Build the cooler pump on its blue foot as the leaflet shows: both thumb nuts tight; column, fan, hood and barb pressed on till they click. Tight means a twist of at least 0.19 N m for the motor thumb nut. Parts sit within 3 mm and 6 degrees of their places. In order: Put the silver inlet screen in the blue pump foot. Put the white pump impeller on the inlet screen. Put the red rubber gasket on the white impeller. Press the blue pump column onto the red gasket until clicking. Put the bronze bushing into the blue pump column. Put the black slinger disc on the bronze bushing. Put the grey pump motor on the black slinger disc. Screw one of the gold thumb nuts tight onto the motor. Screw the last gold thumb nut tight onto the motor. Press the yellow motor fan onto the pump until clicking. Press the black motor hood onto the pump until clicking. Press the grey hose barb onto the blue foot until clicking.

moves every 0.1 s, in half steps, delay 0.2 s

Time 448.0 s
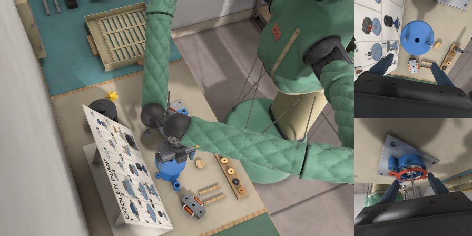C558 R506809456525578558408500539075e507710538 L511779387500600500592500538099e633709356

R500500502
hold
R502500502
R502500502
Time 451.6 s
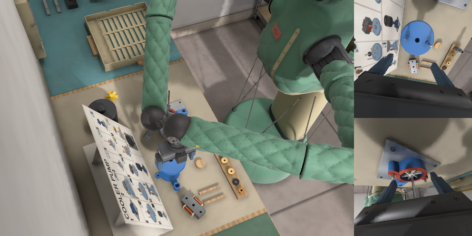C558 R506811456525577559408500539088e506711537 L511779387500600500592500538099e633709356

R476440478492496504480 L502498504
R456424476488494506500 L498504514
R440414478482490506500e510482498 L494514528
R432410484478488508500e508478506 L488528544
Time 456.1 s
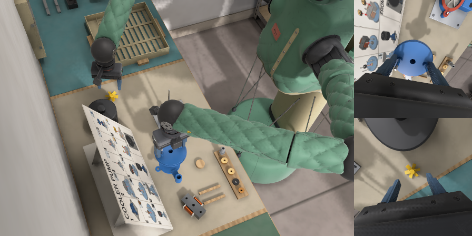C558 R447805481500600500400499505068e493713595 L507781400501600500589499545081e626705361

L498410564500442500500
L498412566500444500500e474448542
L500410568500442500500
L500410570500442500500e474448548
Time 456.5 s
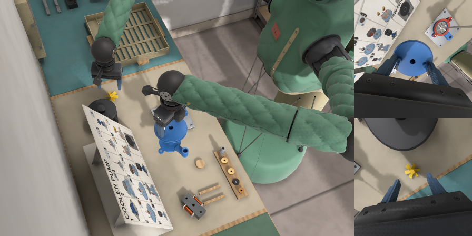C558 R447805481500600500400500505068e493713595 L506762414500600500561500579081e624692368

L498412570500444500500e468468536
L498414570500444500500e460488526
L498422570500444500500e458490526
L500436574500444500500e456490530
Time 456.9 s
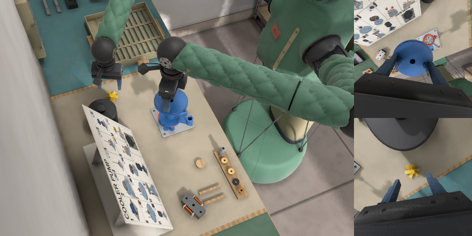C558 R447805481499600500400499505068e493713594 L505743429500600500523500597081e621681377

L500470578500446500500e452494526
L500502580500450500500e446506522
L500524566500462500500e446520510
L500534546500474500500e456522504
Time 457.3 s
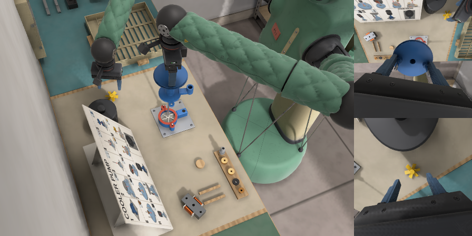C558 R447805481500600500400500505068e493713594 L505731444500600500482500598081e615678382

L502534522500488500500e470518502
L504528506500496500500e480516498
L504514500
hold
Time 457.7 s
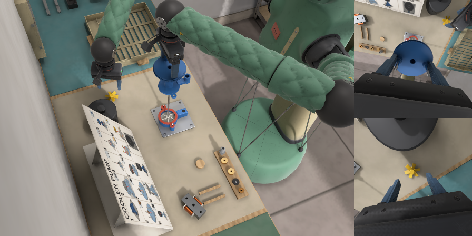C558 R446805481500600500400500505068e493713594 L504738454500600500462500592081e609680383

hold
hold
L500506504
L500518504
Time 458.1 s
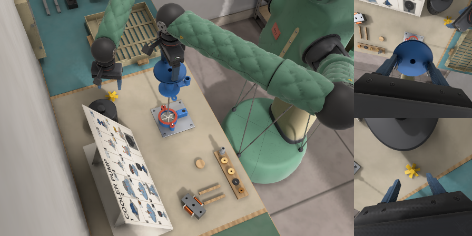C558 R447805481499600500400499505068e493713594 L504740453500600500461500592081e609681382

L500528502
L502538502
L502554500
L502566500e472534488
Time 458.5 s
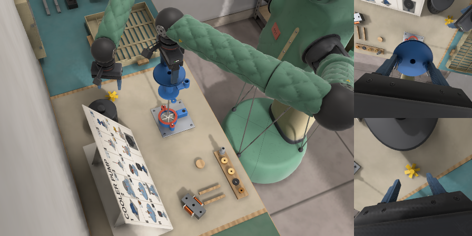C558 R447805481500600500400499505068e493713594 L504746454500600500461500592081e608682382

L502576502e468540488
L502578502e468536490
L502576504e468534494
L500570504
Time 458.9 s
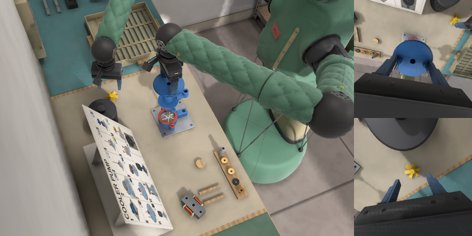C558 R447805481499600500400499505068e493713594 L504761453500600500461500592081e606687380

L500560504
L500546502
L502534500
L504528502
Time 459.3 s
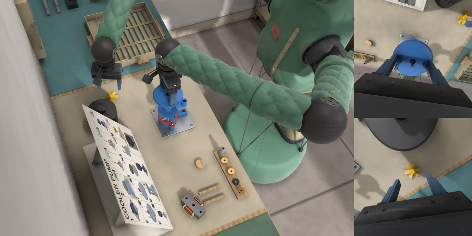C558 R447805481499600500400499505068e493713594 L504775453501600500461500592081e602691378

L504514502
hold
hold
hold
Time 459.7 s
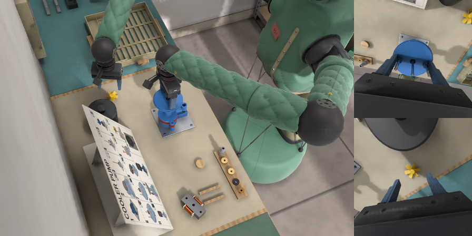C558 R447805481499600500400499505068e493713594 L504781453500600500461500592081e601693378

hold
L502498504
L502502504
L502506504
L502508502e482520498
L502508502
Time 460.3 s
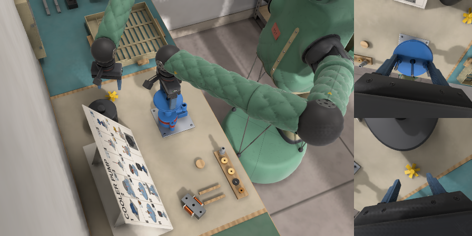C558 R447805481499600500400499505068e493713594 L504782453500600500461500592081e600693378

L502506502
L502506502
L502506502
L500506502
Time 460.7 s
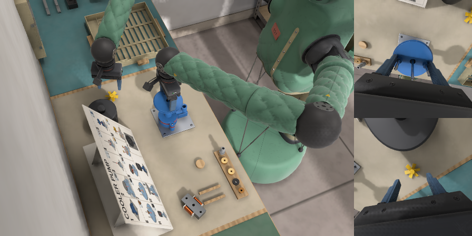C558 R447805481500600500400499505068e493713594 L504785453500600500462500592081e600695377

L500506502
L500510504
L500512502
L500512502
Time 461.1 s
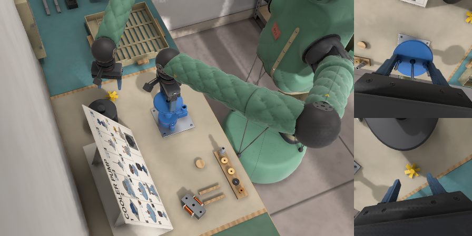C558 R447805481499600500400499505068e493713594 L504786453500600500461500592081e599695377

hold
L500498502
hold
hold
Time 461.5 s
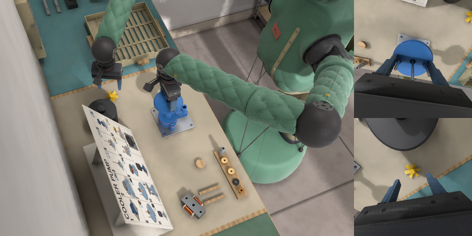C558 R447805481499600500400499505068e493713594 L504786453501600500461500592081e599695377

hold
hold
hold
hold
L500498502500500502514
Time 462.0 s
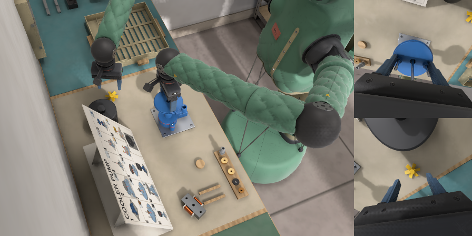C558 R447805481499600500400499505068e493713594 L504786453501600500461500592081e599695377

L500498502500500502512
hold
hold
L502498502
hold
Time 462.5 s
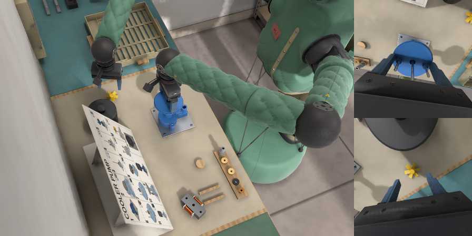C558 R447805481500600500400500505068e493713594 L504786453500600500461500592093e599695377

hold
hold
hold
hold
hold
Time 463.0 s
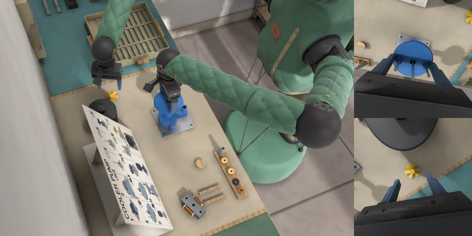C558 R447805481499600500400499505068e493713594 L504786453500600500461500592093e599695377

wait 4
L504480502
L504460502
L502432502
L502416500498502500500
L508418496500504500500e506480502
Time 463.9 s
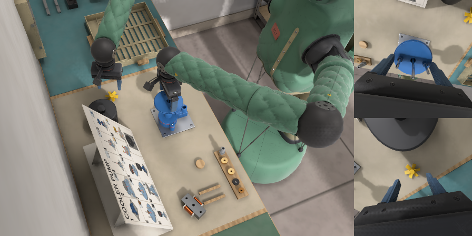C558 R447805481500600500400500505068e493713594 L504782453500600501461499592093e601694377

L516434488500508500460e512492490
L534460462500518500460e530512472
L552488440500528500460e548532454
L566502422500534500460e564546442
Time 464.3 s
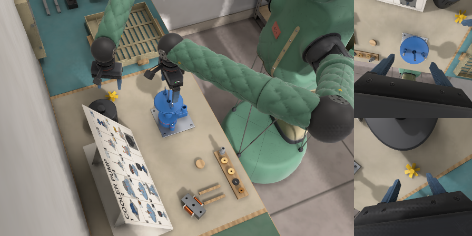C558 R447804481499600500400499505068e493712594 L506766452500600500464500593093e606688377

L572512416500538500477e572554438
L576528416498540500500e574564440
L572534422498538500500e570564446
L570540426500538498500e570566452
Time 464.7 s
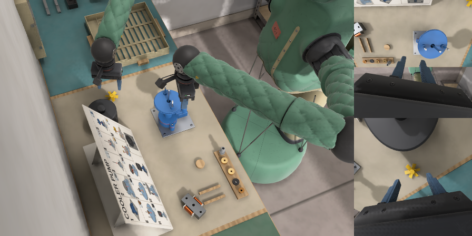C558 R447805481499600500400499505068e493712594 L519767436500600501488499599034e623696365

L568540426500538498500e574568456
L568540426498538500500e574570460
L568538426498540500500e576572464
L568542426500538498500e578572470
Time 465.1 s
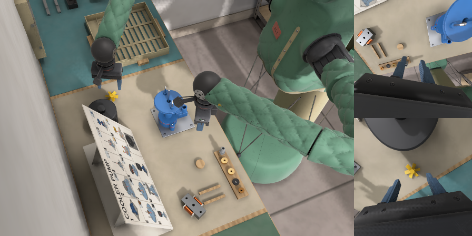C558 R447805481499600500400499505068e493713594 L533775420500600501516499599034e642710354

L568546424500538498500e582576476
L566540426498536500500e580574482
L562536430498534500500e574570486
L544524450500526500500e550548492
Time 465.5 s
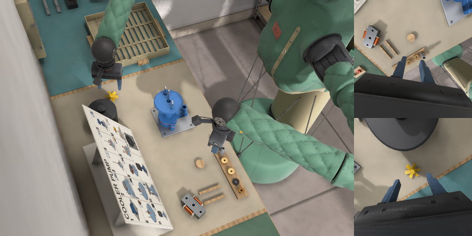C558 R447805481499600500400499505068e493713594 L548785403500600501543499590034e662726347

L526512474500516498500e522526496
L512504490e502510500
L504498498498502500500
hold
